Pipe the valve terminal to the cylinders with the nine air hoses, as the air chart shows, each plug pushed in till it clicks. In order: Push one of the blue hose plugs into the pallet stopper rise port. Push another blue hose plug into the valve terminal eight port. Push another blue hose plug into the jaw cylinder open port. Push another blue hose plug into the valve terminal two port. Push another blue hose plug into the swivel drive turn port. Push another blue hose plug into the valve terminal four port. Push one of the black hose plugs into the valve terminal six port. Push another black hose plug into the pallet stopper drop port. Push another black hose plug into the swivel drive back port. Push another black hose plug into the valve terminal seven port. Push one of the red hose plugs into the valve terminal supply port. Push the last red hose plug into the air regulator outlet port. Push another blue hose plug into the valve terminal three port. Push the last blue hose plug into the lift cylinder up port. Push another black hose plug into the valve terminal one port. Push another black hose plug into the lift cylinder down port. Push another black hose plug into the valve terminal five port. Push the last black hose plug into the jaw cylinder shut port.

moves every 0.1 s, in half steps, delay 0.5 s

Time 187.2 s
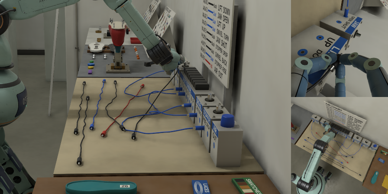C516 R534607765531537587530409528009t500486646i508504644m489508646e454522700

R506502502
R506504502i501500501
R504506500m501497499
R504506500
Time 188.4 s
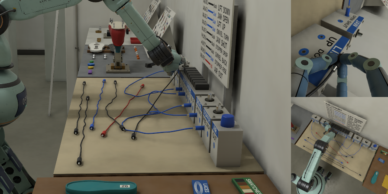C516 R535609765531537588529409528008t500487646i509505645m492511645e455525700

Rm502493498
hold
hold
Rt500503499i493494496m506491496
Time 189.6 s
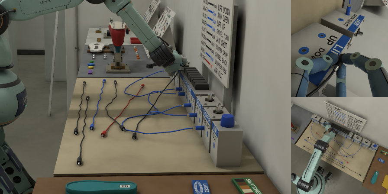C516 R536609765531536588529408528009t500489645i510507646m489510646e455526700

Ri479486485
hold
R502508501
hold
R500500500500500500500
hold
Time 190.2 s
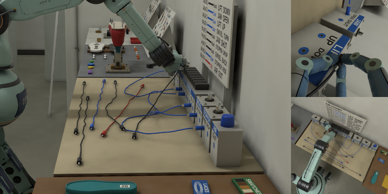C516 R536609765531536588529408528009t500489645i509507645m489510646e455525700

Ri481488486m521485485
hold
R500500500500500500500
hold
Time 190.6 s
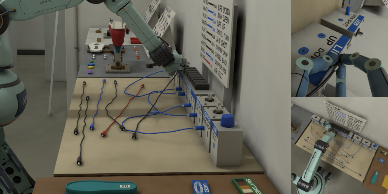C516 R536609765531536588529408528009t500489645i509507645m489509646e455525700

hold
Ri481490487m521486485
Rt500512493i483491488m519487487
R502506501t500508496i488494492m514490491
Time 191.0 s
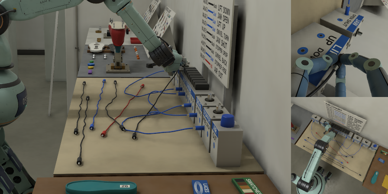C516 R536608765531536588529408527008t500488646i508506645m489509646e455525700

R502512501497500501500t500505498i491496495m510492494
Rt500503499i494498497m508494495
Rt500501499i495497498m507494496
Rt500501500i496498499m506495497
R499506502t500499500i497498499m505495497
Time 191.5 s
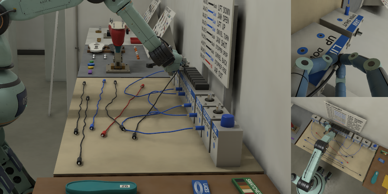C516 R536608765531536588529408527008t500488646i508505645m489509646e455525700

Ri498498499m504495498
Rm503495498
Rt500501500i499498500m502495499
Rm501495499
Ri500498500
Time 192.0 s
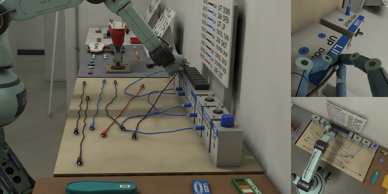C516 R536609765531537588529408528011t500487646i509507646m489511646e455525700

R498506503
Ri499498499
R498504503t500501499i498498499m503495498
R496502502
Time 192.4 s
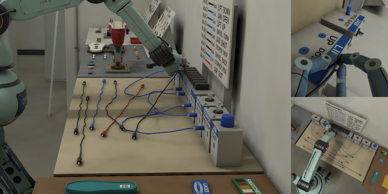C516 R536609765531537588529408528011t500486646i510507646m488511646e455525700

R497500498
R497500493
R499502490
R503502488m502496499
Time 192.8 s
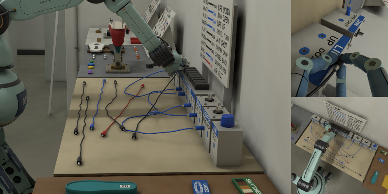C516 R536609765531537588529408528012t500487646i510507646m488511647e455525700

Rt500501500i499500500m501499500
R500502496t500499500i500501500m499501500
Ri501501500m499501500
R500504500
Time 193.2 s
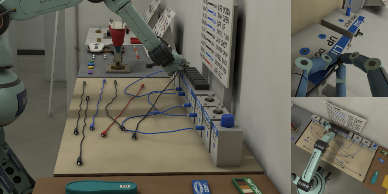C516 R535609764531537588529409528011t500486646i510506646m488510647e455525700

Rt500501500i498498499m502495499
Rt500502499i496497498m503494498
hold
Rm503496498
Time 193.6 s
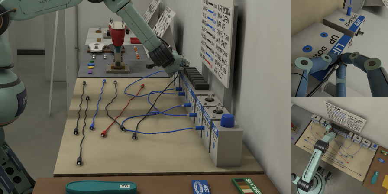C516 R536609763531537588529409528012t500486646i511507646m488511647e455525699

hold
hold
hold
hold
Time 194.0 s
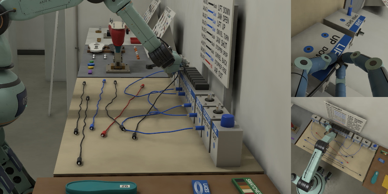C516 R535609763531537588529409528013t500486646i512507646m487510647e455525699

Rt500504499i493496497m507495497
Rt500510496i486492492m514491492
Rt500515492i479488486m521487486
hold
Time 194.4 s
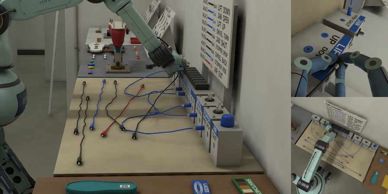C516 R535609763531537588529409528012t500486646i512506646m487509647e455525699

Rt500514492i479488485
hold
Rt500513493
Ri479489486
R500502500
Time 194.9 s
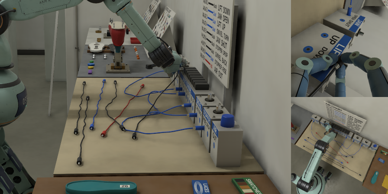C516 R535609763531537588529409528009t500489645i511506646m489509646e455525699

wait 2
Rt500515491i476487483m523485484
Rt500517490i474486481m525484482
R500500500i473486480m525483481
R500498500
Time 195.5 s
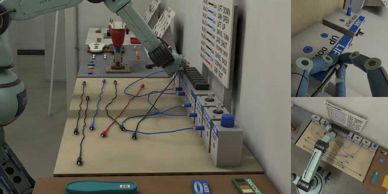C516 R535609763531537588529409528009t500489645i511506646m489509646e455525699

R497498501t500518489
R493496500
R489492498502504501500
R487488494503506502500
R478486486506512506500
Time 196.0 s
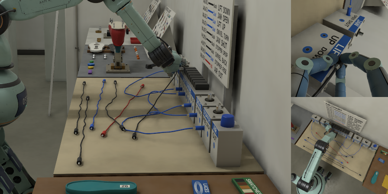C516 R535609763531537588529409528008t500489645i510505646m488508646e455524699

R471482479511518509500
R465486469514522511500
R467494458515524510500i475488481m526484480
R472498451517528511500
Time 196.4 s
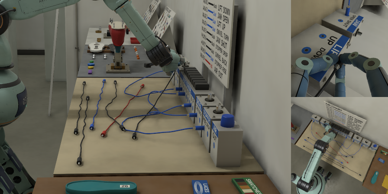C516 R533607762533536587531409526008t500489645i509505645m488508646e454521699

R477502450516528512500
R482508446516526512500
R486510444517526511500
R487512442517528511500
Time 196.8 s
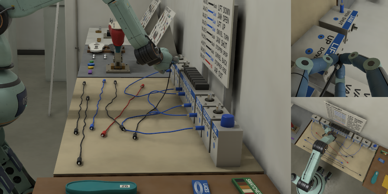C516 R526604756545531584540409512008t500489645i509505645m488508646e451513697

R491510440516528512500t500517490i474489481
R496510439518528513500
R501512439517528511500
R501514439517528511500
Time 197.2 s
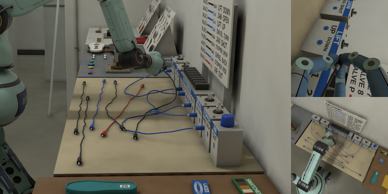C516 R523605745557526578548413493007t500489645i509505645m488509646e450510694

R501514439516528512500
R504516437516530512500
R507518436516530512500
R510522435516528512500
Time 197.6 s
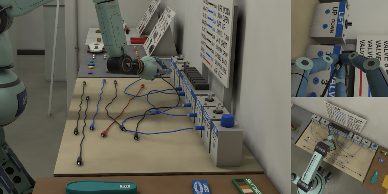C516 R522607731571522567552420472007t500489645i509505645m488509646e450510690

R511526434517528511500
R513528438517528511500
R514530440516528512500i474490481m526483480
R514532447516530512500
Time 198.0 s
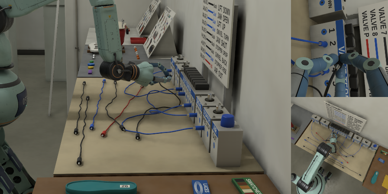C516 R523611715583522551550430449007t500489645i509504645m488509646e451513685

R514534459516528512500
R519530477512524510500
R525524490509520508500
R523518498508514505500
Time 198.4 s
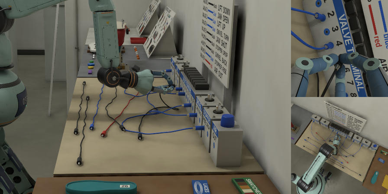C516 R525616702589524538544441433007t500489645i509504645m488509646e452516682

R518508502505508503500
R511502502
Ri474491482
hold
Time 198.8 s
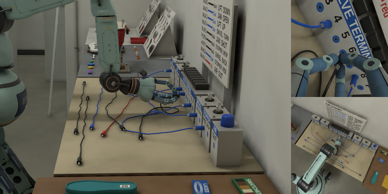C516 R530624694593528522533453418007t500489645i509505645m488509646e454521682

hold
R500500500499502502500
R502500501500506504500
R504500500500508504500
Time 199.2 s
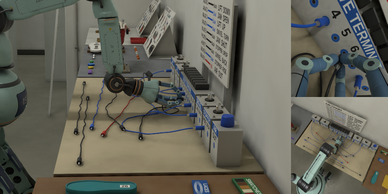C516 R533625694594529519531456416007t500489645i509505645m488509646e455522684

R506500502500508504500
R506500502500506504500
R506500502
R506502502
R504502500
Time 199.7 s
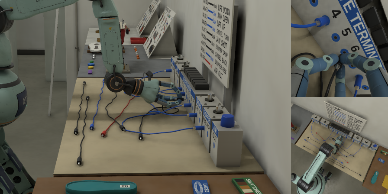C516 R533625694594531517530456415007t500489645i509505645m488509646e455521685

R504500500
R506500502
R508500503
R509500501
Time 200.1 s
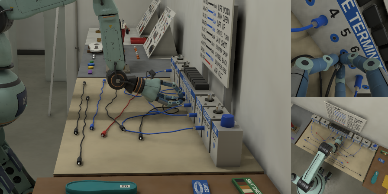C516 R534625694593533513528456414007t500489645i509505645m488509646e454521687

R509500501
Rt499517490i475492483m526483480
hold
hold
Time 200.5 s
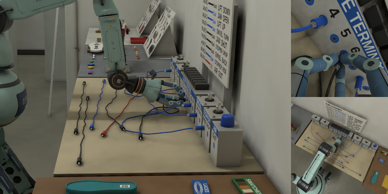C516 R535626694593533513528456414007t500489645i508505645m488508646e454521687

R512500500
R513500501
R515500502
R518500502
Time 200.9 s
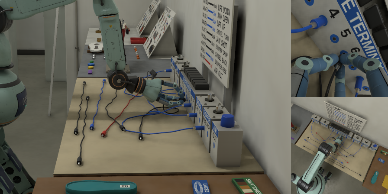C516 R535626694593533513528456414007t500489645i508505645m488508646e454521687

R518500502
R518500502t500518489i477487482m526485481
hold
R518502502
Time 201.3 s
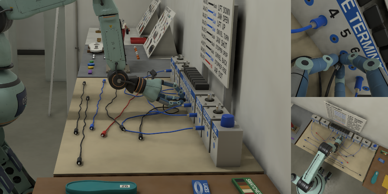C516 R535625694593533513528456414007t500489645i508505645m488508646e454521687

R518502502
hold
hold
R518500502
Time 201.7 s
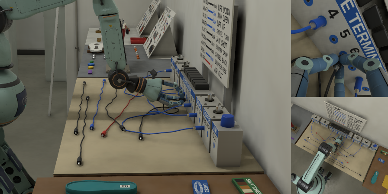C516 R535625694593533513528456414007t500489645i507504644m487507646e454521687

hold
R519498503
R521498501
hold
hold
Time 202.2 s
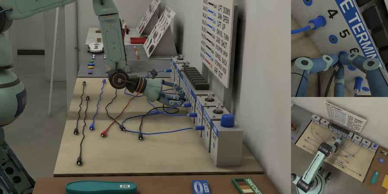C516 R535625694593533513528456414007t500489645i508504644m487507645e454521687

hold
hold
R511500502
R512498503
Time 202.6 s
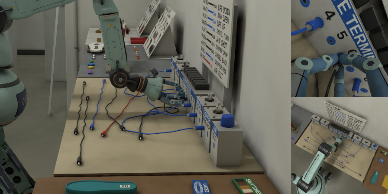C516 R537624694593533513528456414007t500489645i508503644m487507645e454520687

R513498501
R513498501
R516498501
R518498502
hold
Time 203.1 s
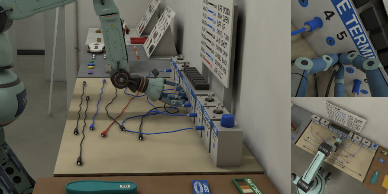C516 R537624694593533513528456414007t500489645i508503644m487507645e454520687

hold
R513500501
R511500502
R506500502
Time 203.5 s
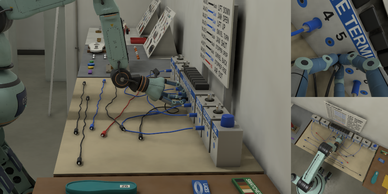C516 R538624694593534513528456414007t500488645i507503644m487506645e454520687

R503498502
R502498501
R499498502
R497498501
R496498500
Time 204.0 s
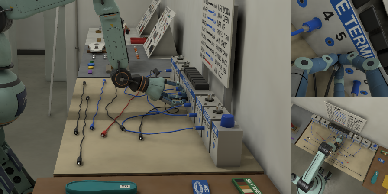C516 R538624694593533513528456414007t500488645i507503644m487507645e454520687

R494498498
hold
hold
hold
hold
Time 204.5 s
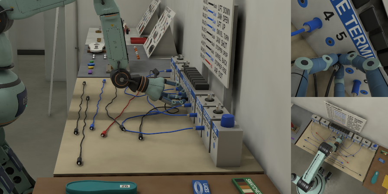C516 R537624694593533513528456414007t500488645i507503644m487507645e454520687

R497500501t500510495i488494492m514492492
R500502500t500499500i499500500m501500500
R493502500t500498500i502501500m498501500
R481498500t500496500i503502500m497502500
R465490495502502501500
R456478487502506501500
R463458477502518504500t500498500i504503501
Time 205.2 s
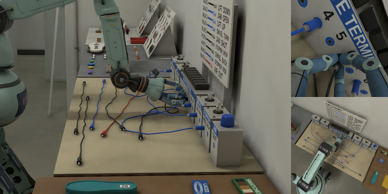C516 R537624694593533513528456414007t500488645i508503644m487507646e454520687

R476444471503528507500t500497501i505504502
R485446472505534508500i505504502m499500501
R488456471506536509500t500495501i507504502m497502501
R484472469506536509500t500495501i505503501
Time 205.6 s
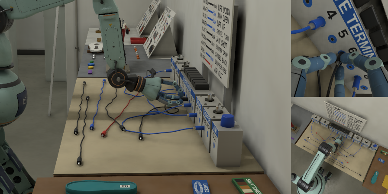C516 R533624694593533513527457414014t500485645i510505644m484509646e454518687

R482486465505536508500
R478494460505538508500
R477496455505538508500i501501500
R477498450504536509500
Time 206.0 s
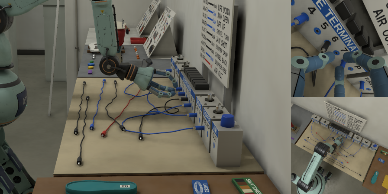C516 R527613688593537497513460409020t500482646i515508646m483510646e448506689

R480500445505536510500
R479500440506536509500
R478500437505536508500
R478502434505536508500
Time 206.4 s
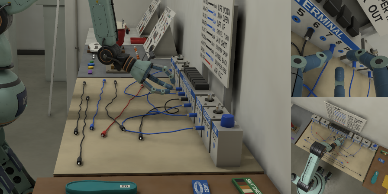C516 R523610679587543475491464407029t500477647i519511647m481511647e443499693

R479504432505536508500
R479506428505536508500
R480510426506536509500
R479510425506536509500
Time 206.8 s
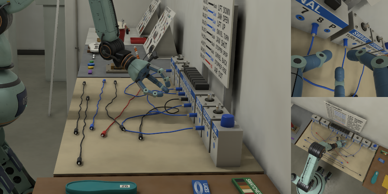C516 R517609667575549455469467411030t500477647i520512647m481511647e441497693

R477508424504536509500
R477508424504536509500
R476508426505536508500
R476510426505534508500
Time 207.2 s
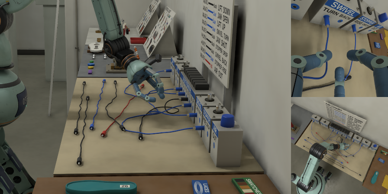C516 R511611649555556438446468423030t500477647i520512647m481511647e442496687

R475516427505534508500
R481540436505532508500
R486562447503526507500
R491566459502520504500
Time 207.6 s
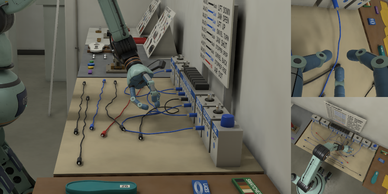C516 R506613634536561429431467436030t500477647i520512647m481511647e443498683

R493554470502514504500
R496540481501508503500
R497526489500504500500
R499512494
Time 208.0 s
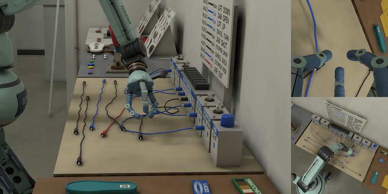C516 R500618619513565426419465454030t500477647i520512647m481511647e446504675

hold
hold
hold
R502504504
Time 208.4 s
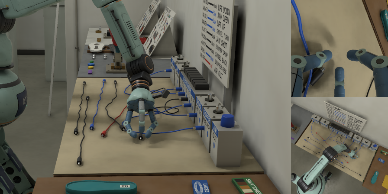C516 R498631611502567426415462464030t500477647i520512647m481511647e451517670

R503506507500498500500
R502504508
R499502509
R498500511
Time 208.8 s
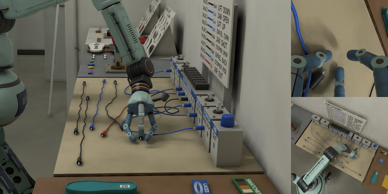C516 R498632611502567426415463464030t500477647i520512647m481511647e451517670

R500500512
R500500512
R500502512
R500500512
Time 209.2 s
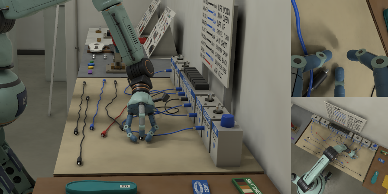C516 R499632612503567426415463463030t500477647i520512647m481511647e452517671

R500500512
R500500512
R500500512
R500500512
